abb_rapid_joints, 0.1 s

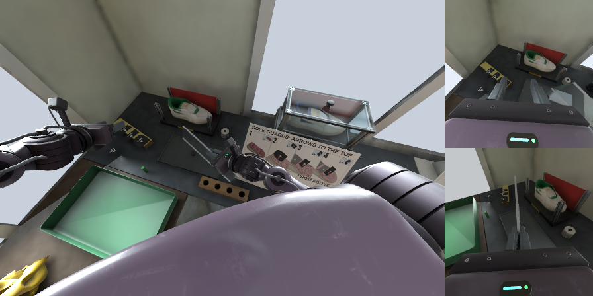R joints -27 33 -19 129 -7 -28 -159, 432 -90 1078, 76 44 -47, 50 -86 0, 4. L joints 41 70 -44 124 -40 -31 -85, 561 197 1224, 77 -28 -57, -35 -94 0, 51. Torso joints 929. Base. Camera 115 -23 1626, 49 -19 -85, -35 -94 0
T_ROB_R: MoveAbsJ [-26.5,33.3,-18.8,128.6,-6.8,-28.1,-158.7], vmax, fine, tool0;
T_ROB_R: g_MoveTo 3.6;
T_ROB_L: MoveAbsJ [41.0,69.8,-44.1,124.0,-40.4,-30.8,-84.9], vmax, fine, tool0;
T_ROB_L: g_MoveTo 50.5;
Set_torso [929.3];
Set_base [0.0,0.0,0.0];

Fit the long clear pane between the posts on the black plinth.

T_ROB_R: MoveAbsJ [-27.2,33.7,-18.4,128.9,-6.6,-27.5,-158.6], vmax, fine, tool0;
T_ROB_R: g_MoveTo 0.0;
T_ROB_L: MoveAbsJ [41.1,69.8,-44.0,124.6,-40.7,-31.2,-84.5], vmax, fine, tool0;
Set_base [41.1,31.5,-4.0];
